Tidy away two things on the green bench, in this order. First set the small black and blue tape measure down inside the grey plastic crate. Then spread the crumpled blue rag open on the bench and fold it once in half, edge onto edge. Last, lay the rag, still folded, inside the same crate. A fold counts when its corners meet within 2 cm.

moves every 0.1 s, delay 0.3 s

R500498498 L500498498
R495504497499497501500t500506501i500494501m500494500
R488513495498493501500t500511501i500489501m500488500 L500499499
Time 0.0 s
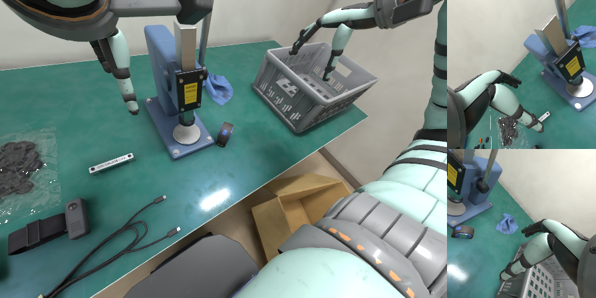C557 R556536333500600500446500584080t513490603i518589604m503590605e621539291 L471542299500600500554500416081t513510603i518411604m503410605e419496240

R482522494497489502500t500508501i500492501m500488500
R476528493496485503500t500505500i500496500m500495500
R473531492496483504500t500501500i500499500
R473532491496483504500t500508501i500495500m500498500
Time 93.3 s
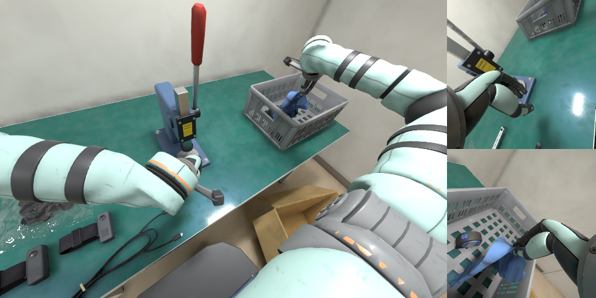C552 R590577389507599509579489561000t512533605i518542605m504541605e609534306 L494597298508600500498500400023t513478604i518443605m503443605e418534261

hold
hold
R500498495496506499500e495510509
R497498494492511498500
R493498495491512497500
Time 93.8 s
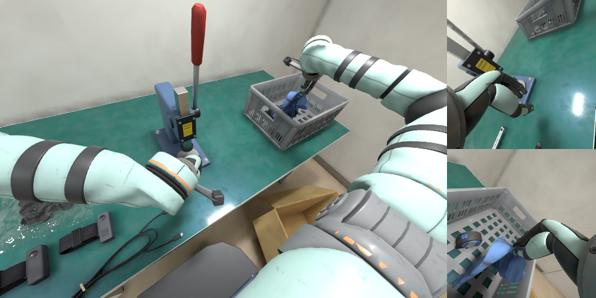C552 R590577389507599509579489561000t512533605i518542605m504541605e609534306 L494597298508600500498500400023t513478604i518443605m503443605e418534261

R493500495490512496500
R494500495489512496500
R494499494489512496500
R493499494490512496500
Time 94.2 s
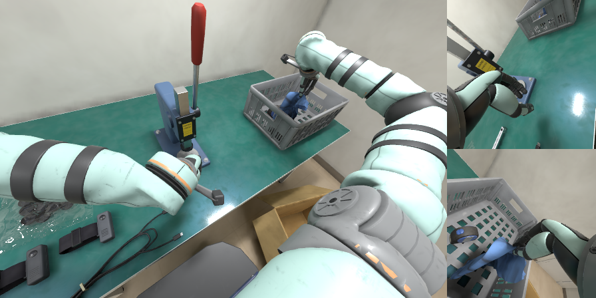C552 R589577387510599496587493549000t512533605i518542605m504541605e603542314 L494597298508600500498500400023t513478604i518443605m503443605e418533261

R494499495490512496500e476491517
R494499495490512496500e475486516
R494498495490511497500e474483515
R495498495491510497500e474483514
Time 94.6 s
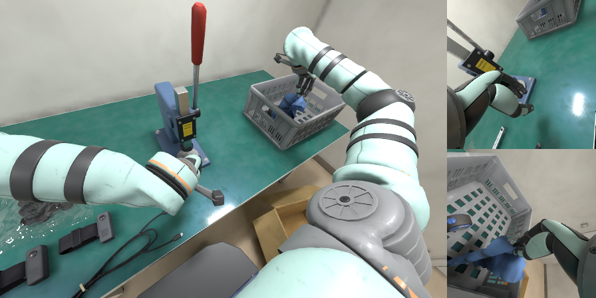C552 R587578385513597480594495535000t512533605i518542605m504541605e596543319 L494597297508600500498500400023t513478604i518443605m503443605e419533261

R497497495493510497500e477487510
R498497496496506498500e484493507
hold
R500498498
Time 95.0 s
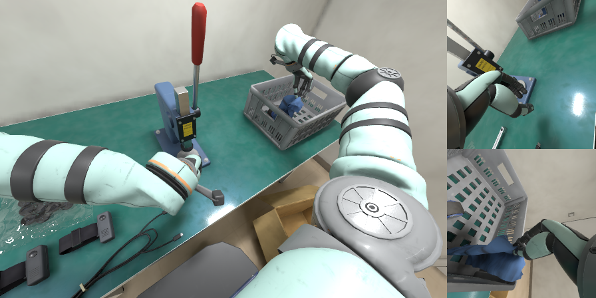C552 R585578383513592463598494519000t512533605i518542605m504541605e586535325 L494597297508600500498500400023t513478604i518443605m503443605e419533261

hold
hold
hold
hold
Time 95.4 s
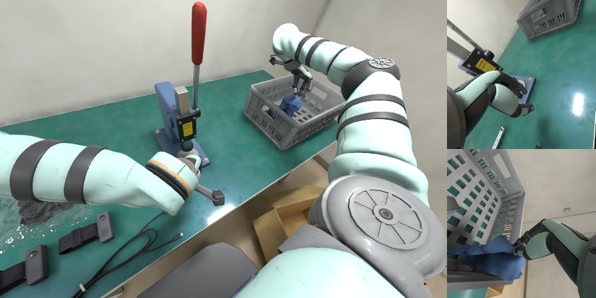C552 R584578382512591459599493514000t512533605i518542605m504541605e583533326 L494597297508600500498500400023t513478604i518443605m503443605e419533261

hold
hold
hold
hold
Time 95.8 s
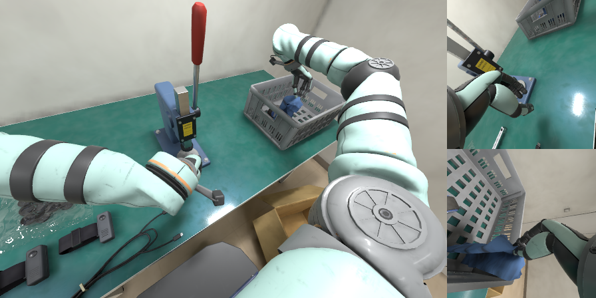C552 R585578382512591459599493514000t512533605i518542605m504541605e583533326 L494597297508600500498500400023t513478604i518443605m503443605e419533261

hold
hold
hold
hold
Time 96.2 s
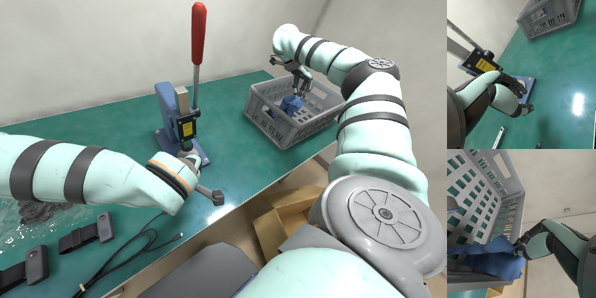C552 R585578382512591459599493514000t512533605i518542605m504541605e583533326 L494597297508600500498500400023t513478604i518443605m503443605e419533261

hold
hold
hold
hold
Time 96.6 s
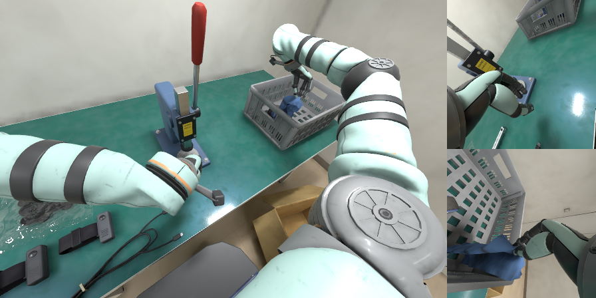C552 R585578382512591459599493514000t512533605i518542605m504541605e583533326 L494597297508600500498500400023t513478604i518443605m503443605e419533261

hold
hold
hold
hold
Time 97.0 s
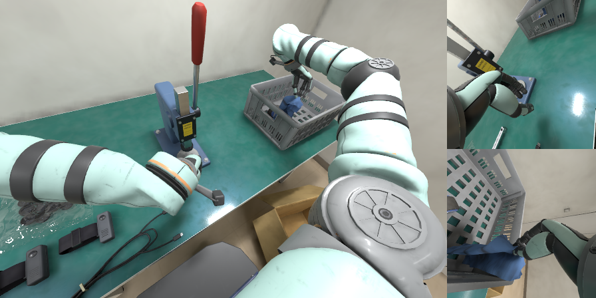C552 R585578382512591459599493514000t512533605i518542605m504541605e583533326 L494597297508600500498500400023t513478604i518443605m503443605e419533261

hold
hold
hold
hold
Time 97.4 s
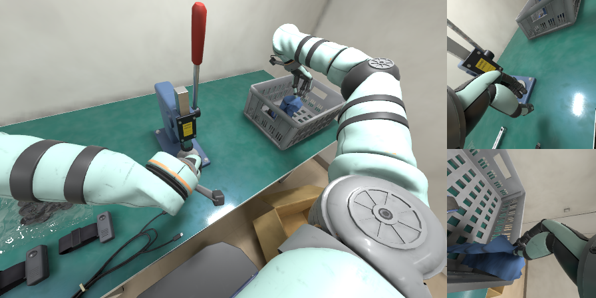C552 R585578382512591459599493514000t512533605i518542605m504541605e583533326 L494597297508600500498500400023t513478604i518443605m503443605e419533261

hold
R494501495501494501500
R490505491503488502500
R492509492503486502500e515502491
R497513495502487502500e510500494
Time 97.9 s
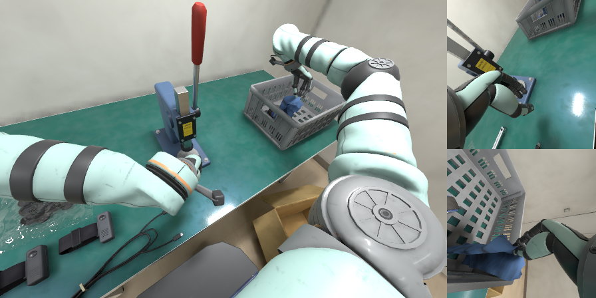C552 R584578382512591460599493516000t512533605i518542605m504541605e584533325 L494597297508600500498500400023t513478604i518443605m503443605e419533261

R504516501501491503500e507506498
R510517506500495502500
R515517509500496502500
R518517510501495502500
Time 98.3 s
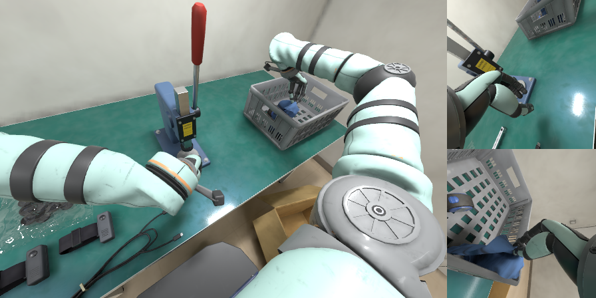C552 R582583380517592466594495533000t512533605i518542605m504541605e590533323 L494597297508600500498500400023t513478604i518443605m503443605e419533261

R519516510502494502500
R519515511502494502500
R520516511501495502500
R519516511501494502500
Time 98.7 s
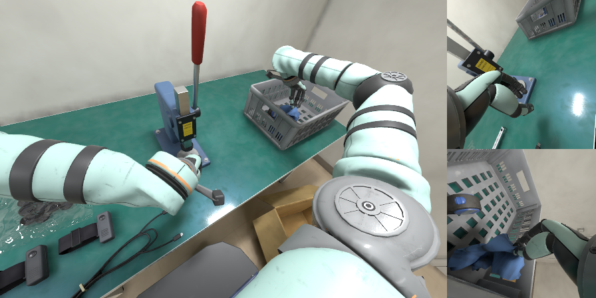C552 R588591384517593467592498540000t512533605i518542605m504541605e592537322 L494596297508600500498500400023t513478604i518443605m503443605e419533261

R519517511503493502500
R518517510503492503500
R515514508503493503500
R511510506503494503500
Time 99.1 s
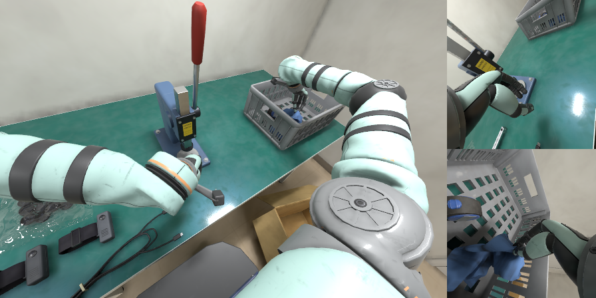C552 R597599390517594469588500548000t512533605i518541605m504541605e593541322 L494596297508600500498500400023t513478604i518443605m503443605e419533261

R506505503
hold
hold
hold
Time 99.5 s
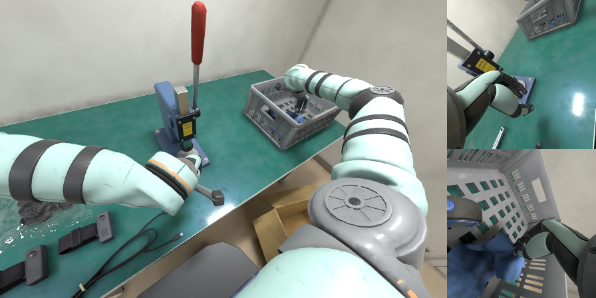C552 R603607395516595474582502557000t512533605i518541605m504541605e594544321 L494596297508600500498500400023t513478604i518443605m503443605e418533261

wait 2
R499498499
hold
R499498499
hold
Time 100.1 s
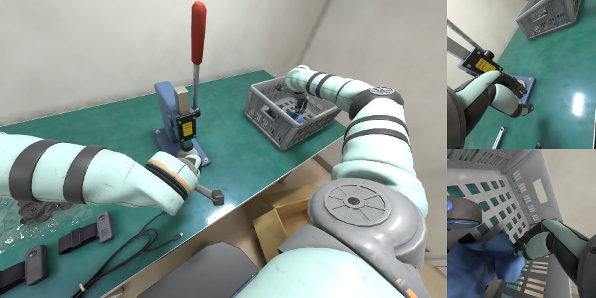C552 R604607395515596475582502558000t512533605i518541605m504541605e594544321 L494596297508600500498500400023t513478604i518443605m503443605e419533261

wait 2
R505504502502497501500
R511510506503494501500
R515514508503492502500
R516515509503492503500
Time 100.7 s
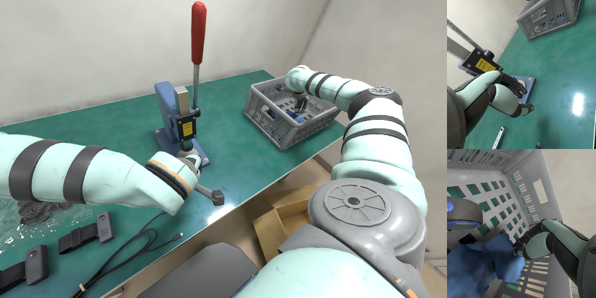C552 R604607396515596475582502558000t512533605i518541605m504541605e594545321 L494596297508600500498500400023t513478604i518443605m503443605e419533261

R515513509503492503500
R514511509503492502500
R514510509503493502500
R513509508503494503500
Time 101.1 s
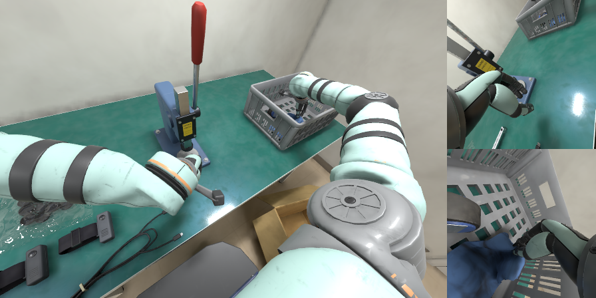C552 R609614400514597480575502566000t512533605i518541605m504541605e595548321 L494596297508600500498500400023t513478604i518443605m503443605e418533261

R512507507502495503500
R510505506502496502500
R505502503501497500500
R501499499
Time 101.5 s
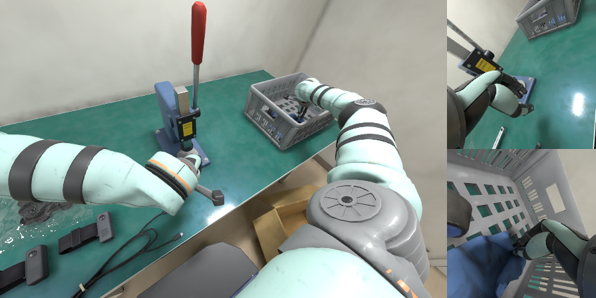C552 R616620404512598485568503573000t512533605i518541605m504541605e593553322 L494596297508600500498500400023t513478604i518443605m503443605e418533261

R500497498501500500500
hold
R499498497
R499498497500499500500
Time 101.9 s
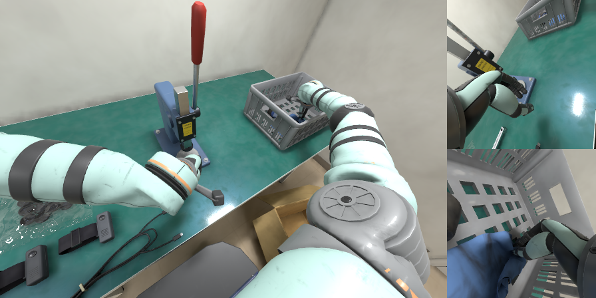C552 R618622407511598486565503576000t512533605i518541605m504541605e591557323 L494596297508600500498500400023t513478604i518443605m503443605e418533261

R500499499499495499500
R500501500497490498500
R500503500496487498500
R500503500496487498500
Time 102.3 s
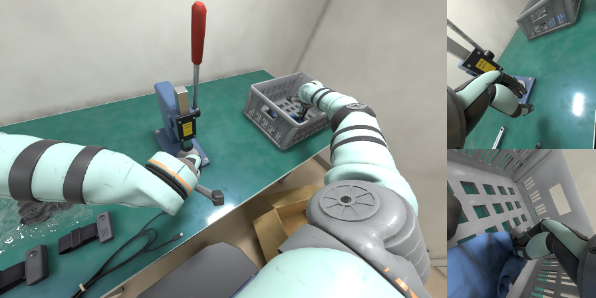C552 R618622407511598486564503577000t512533605i518541605m504541605e591556323 L494596297508600500498500400023t513478604i518443605m503443605e418533261

R501502500497487498500
R500502499497486498500
R500502499496487499500
R501502499497490499500
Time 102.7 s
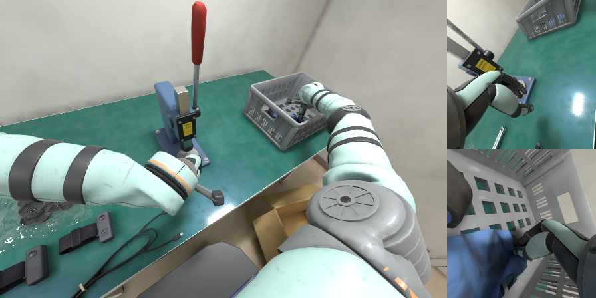C552 R619624408517597483550506586000t512533605i518541605m504541605e590559323 L494596297508600500498500400023t513478604i518443605m503443605e418533261

R499501498499494499500
hold
hold
R500498497500500500500
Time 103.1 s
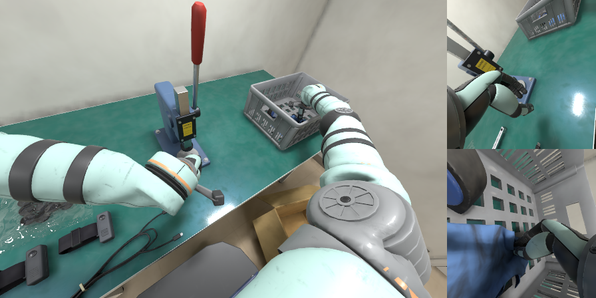C552 R620625409522596482533510594000t511534604i518541605m504541605e587562324 L494596297508600500498500400023t513478604i518443605m503443605e418533261

R500497498t504523489i498487494m500495497
R499497498t502501498i500506500m499510500
Rt501484500i500522501m499522501
Rt501480500m499519500
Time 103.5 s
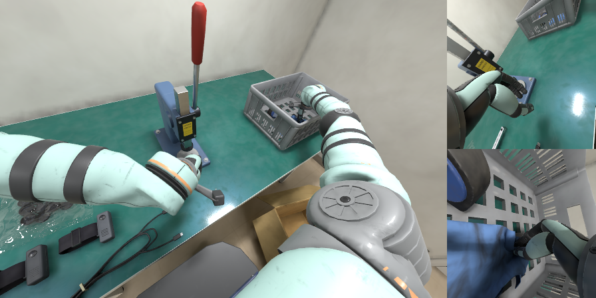C552 R620625409523596482532510594000t511533604i518541605m504541605e586562325 L494596297508600500498500400023t513478604i518443605m503443605e419533261

Rt501480500i499519499m500514499
Rt500491500i499512498m500506499
Ri499509498
Ri500503500m500501500
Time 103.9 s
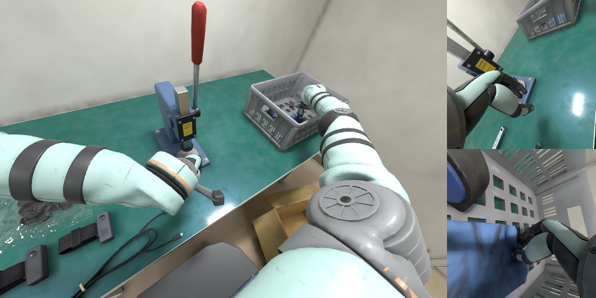C552 R620625409523596482532510594021t512523604i518556606m503559606e587562324 L494596297508600500498500400023t513478604i518443605m503443605e419533261

Ri500498501
Ri501496501
hold
Ri501497500
